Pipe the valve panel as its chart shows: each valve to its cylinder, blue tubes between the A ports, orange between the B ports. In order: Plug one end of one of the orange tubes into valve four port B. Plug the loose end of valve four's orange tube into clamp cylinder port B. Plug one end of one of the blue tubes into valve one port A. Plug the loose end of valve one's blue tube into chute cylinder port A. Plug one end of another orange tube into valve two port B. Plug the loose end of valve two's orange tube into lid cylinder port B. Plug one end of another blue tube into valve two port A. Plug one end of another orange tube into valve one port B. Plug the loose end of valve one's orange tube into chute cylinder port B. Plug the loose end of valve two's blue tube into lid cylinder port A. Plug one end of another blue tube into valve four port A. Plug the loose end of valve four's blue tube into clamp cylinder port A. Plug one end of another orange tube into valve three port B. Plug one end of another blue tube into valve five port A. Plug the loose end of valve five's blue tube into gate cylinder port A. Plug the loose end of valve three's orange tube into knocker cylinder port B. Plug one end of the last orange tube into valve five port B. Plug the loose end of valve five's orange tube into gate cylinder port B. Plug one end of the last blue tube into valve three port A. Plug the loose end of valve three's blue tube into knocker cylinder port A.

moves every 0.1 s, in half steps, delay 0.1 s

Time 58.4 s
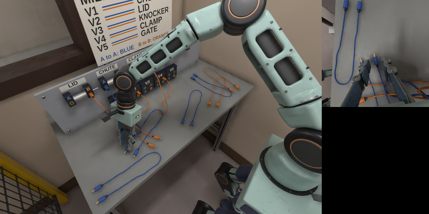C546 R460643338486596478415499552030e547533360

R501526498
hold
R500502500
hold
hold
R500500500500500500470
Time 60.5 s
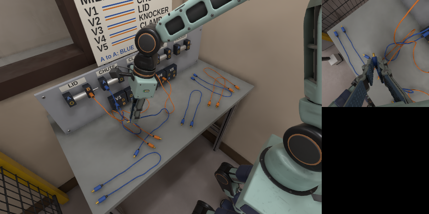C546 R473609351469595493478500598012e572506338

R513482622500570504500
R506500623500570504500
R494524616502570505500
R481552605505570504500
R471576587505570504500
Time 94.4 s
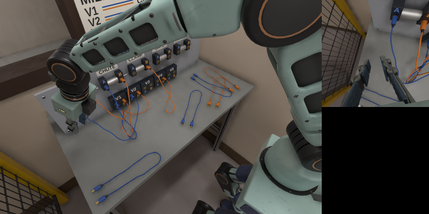C546 R428607331460591512529500596030e537514309

R534560410498430499500
R534564412498430499500
R530570417498432499500
R521568433498442499500
R514560454498456499500
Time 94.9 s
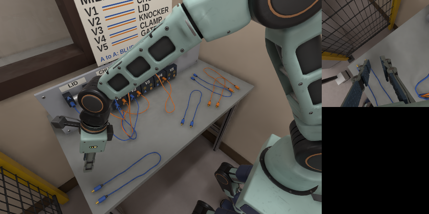C546 R438626304463591484458499591030e537516321

R506546474498474499500
R503534486498490499500
R501520492
hold
R500500500500500500500
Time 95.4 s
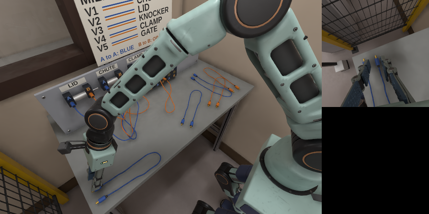C546 R439636299466591478444499583030e533520324

hold
R500502500
R501518503
R501536503
R502546501
R502544501
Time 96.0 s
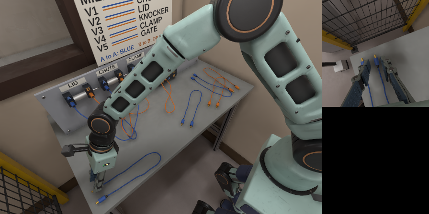C546 R439642299466591477444499583030e530523325

R502536501
R500526500
R500514500
hold
hold
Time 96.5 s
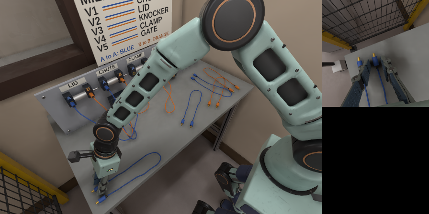C546 R439648299466591477444499583030e527526326

R500500500500500500470
R500500500
hold
hold
hold
hold
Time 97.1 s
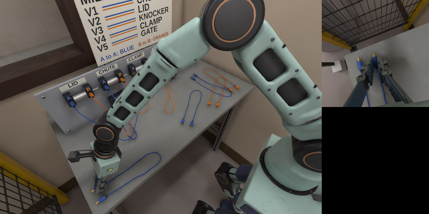C546 R439648299466591477444499583012e527526326

R500496500
R500476500
R500448500500502500500
R502416501501510498500
R502392505501520498500
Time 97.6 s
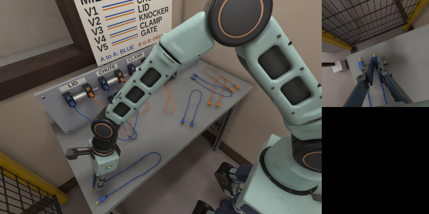C546 R440640299466591478445499583012e533520324

R513384521500526500500
R526396543500528500500
R542422567501528498500
R555448587501528498500
R559472598498528499500
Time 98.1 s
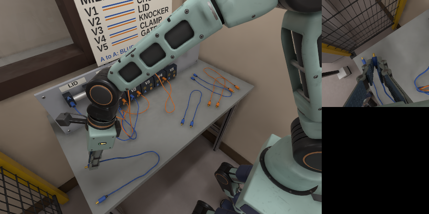C546 R445615308462592487465499594012e548508317

R563484604498530499500
R566490603501530498500
R566490603501530498500
R567490605501530498500
R566490603501528498500
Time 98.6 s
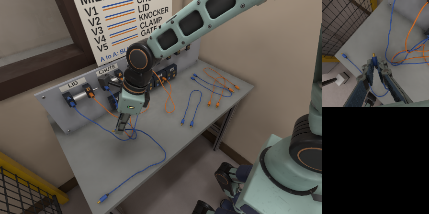C546 R465609339459591498495500600012e566501317

R566490603501530498500
R564490602501530498500
R565490600501528498500
R568488603501530498500
R566488603501530498500
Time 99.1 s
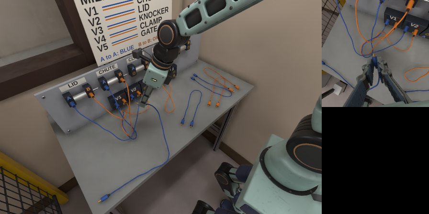C546 R483606368461592509523500597012e573499317

R562490601501528498500
R565492604501530498500
R564492602500530500500
R557502603502530501500
R547518606503528499500
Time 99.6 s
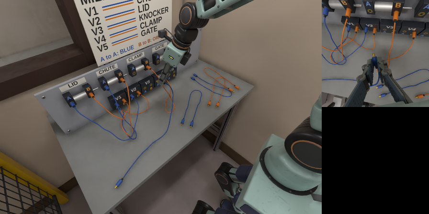C546 R501604396465592519550501587012e574500323

R526546601501528498500
R503570592501530498500
R479588573503530499500
R464594557502528501500
R463584543502520501500
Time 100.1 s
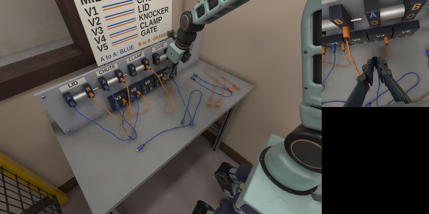C546 R504618419472592527570500572012e565508338

R469570535
R476546521504502502500
R484530513
R491516505
R496506500500500500500
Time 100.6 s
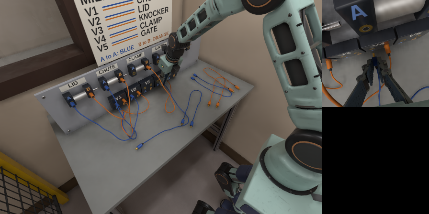C546 R497635428474592530576500565012e554519349

hold
hold
R497500507502498501500
R493502512
R490502513501498503500
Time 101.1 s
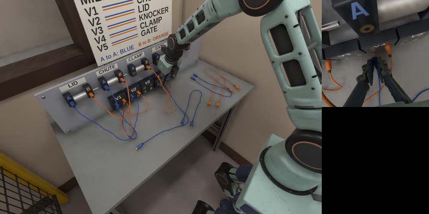C546 R497635429474592531576500565012e553519349

R491500511
R488496513
R484496517
R483494521
R479494524
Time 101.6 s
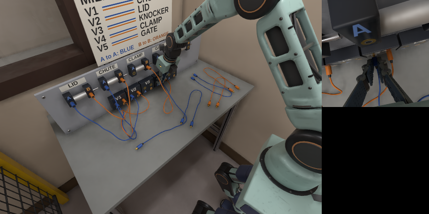C546 R494636432474592529575500566012e552522352

R479496524
R487498516
R495498507
R502500496
R503498497
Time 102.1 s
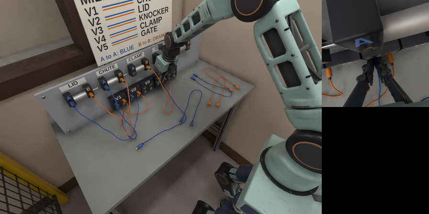C546 R493636433474592530575500566012e552522352

R503498497
hold
hold
R501498498500500500518
hold
hold
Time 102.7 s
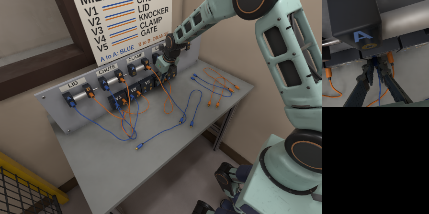C546 R493636432473591531575500566012e552522352

R503500497
R503500497
R504496495
R509480489
R516456481
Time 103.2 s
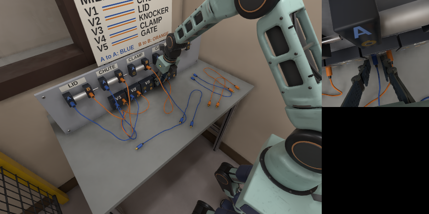C546 R494635431473591531575500566030e554520350

R529428466e526452448
R536412454e538444433
R535406441498494499500e550444430
R530412432498486499500e557448430
R509438415498466499500
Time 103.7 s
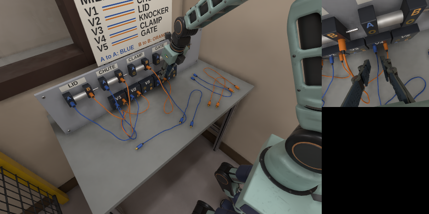C546 R503613419471591530573500568030e566505332

R488466398499448497500
R469494392499440497500
R453516392498440499500
R448530394498438499500
R449532397498440499500
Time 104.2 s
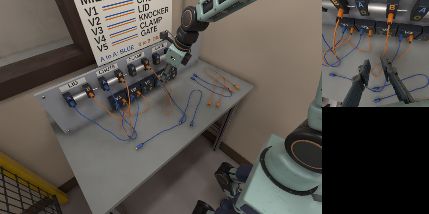C546 R498609394462591516537499593030e573501325

R446534394497438501500
R447534396497438501500
R449534397499440502500
R450534400499440502500
R453542399498438499500
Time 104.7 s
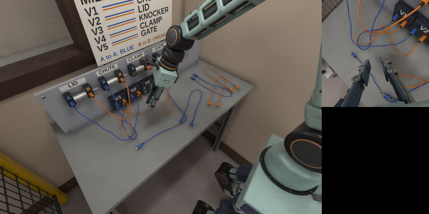C546 R482619362461591490474499597030e567504330

R458550407498442499500
R470554425499454502500
R484554448499466502500
R494542472500482500500
R498530484500492500500
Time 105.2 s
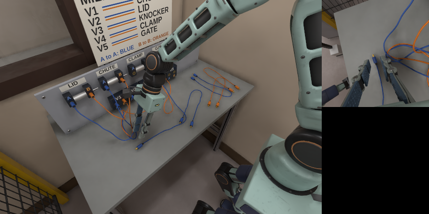C546 R474633342469592474435500576030e557511339

R501514492
R501504498
hold
hold
R501520503
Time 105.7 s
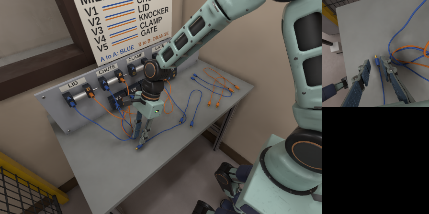C546 R473636341470592474433499575030e556512340

R501540503
R499548502499498502500
R500544500
R502536501500500500500
R502526501
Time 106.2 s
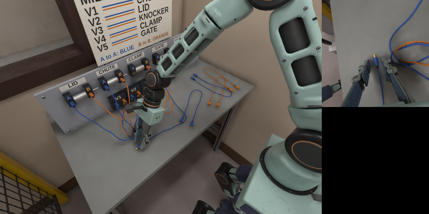C546 R474647341469591473433500574030e552518346

R500512500
hold
R500500500
hold
R500500500500500500470
hold
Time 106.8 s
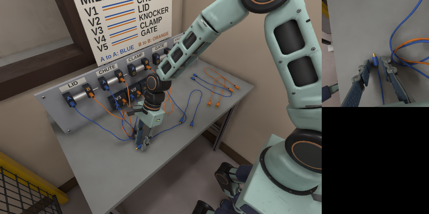C546 R474648341470591473433500574028e551519347

hold
hold
hold
hold
R500496500
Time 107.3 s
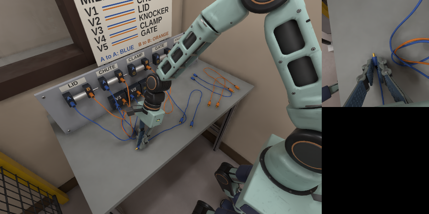C546 R474648341470591473433500574012e551519347

R503474499
R503446497500504500500
R506414496500522500500
R509390495500542500500
R509378495500552500500
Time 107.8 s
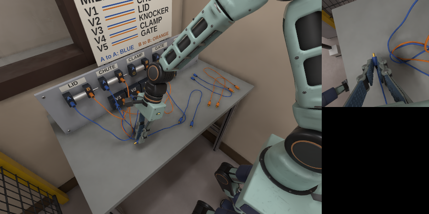C546 R475634341466591477442499582012e557512340

R509380499499558497500
R508386518499558497500
R511396541498558499500
R513422574498560499500
R512452602500558500500
